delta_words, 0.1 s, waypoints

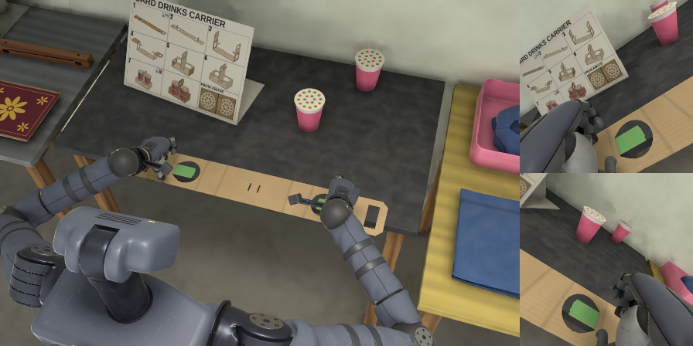R 136 1244 806, -3 98 21, 32 -19 93, 28, tips 16 17 107, 16 77 107, 6 43 74, -10 40 66, -22 39 59. L -305 1244 950, 15 98 15, -29 19 -94, 28, tips 16 -17 107, 16 -77 108, 6 -44 74, -10 -41 66, -21 -39 60. Base. Camera 2104, -4 81 59, 100 4 0

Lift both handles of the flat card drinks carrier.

R right 5 up 3 near 29 tipaway 11 cw 1 tipright 7 open 1t500500501i500501500m500500499r500500499l501501499 L left 21 up 2 near 22 tipaway 13 ccw 1 tipright 1 open 1t500500500i500500500m500500500r499500499l500499499 B500500500
